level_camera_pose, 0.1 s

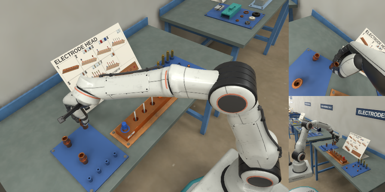R -317 720 541, -1 100 0, -71 0 70, 15, tips 21 49 176, 34 86 178, 8 84 177, -14 57 86, -30 57 77. Base. Camera 826, -5 73 68, 100 7 0
R421680385499600500429500570015t500500500i500500500m500500500r500500500l500500500 B500500500

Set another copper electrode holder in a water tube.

R429671389500600500428500569000t502515496i498491497m500493497r500501497l500501498
